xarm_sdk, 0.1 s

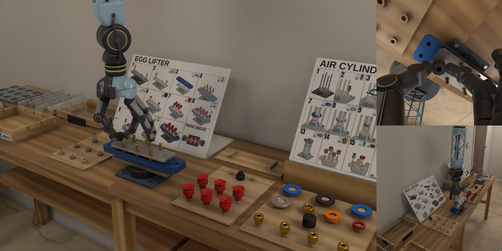R 612 86 901, 0 0 -100, 50 -87 0, 20, tips 0 -23 176, 30 95 176, 0 20 178, -30 96 175. Base. Camera -279 -722 1381, 79 50 -36, 53 -85 -1
arm.set_servo_cartesian([612.0, 85.6, 901.5, -179.8, 0.0, 29.8])
arm.set_gripper_position(109)
arm.move_thumb(0.0, -23.0, 175.8)
arm.move_index(30.3, 94.5, 176.3)
arm.move_middle(0.0, 19.9, 177.8)
arm.move_ring(-30.3, 95.9, 175.5)
base.move(0.0, 0.0, 0.0)

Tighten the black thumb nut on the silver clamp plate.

arm.set_servo_cartesian([612.1, 85.7, 901.4, -179.8, 0.0, 29.8])
arm.set_gripper_position(120)
arm.move_thumb(0.0, -24.1, 175.8)
arm.move_index(30.3, 94.4, 176.4)
arm.move_middle(0.0, 21.0, 177.9)
arm.move_ring(-30.3, 94.7, 176.1)
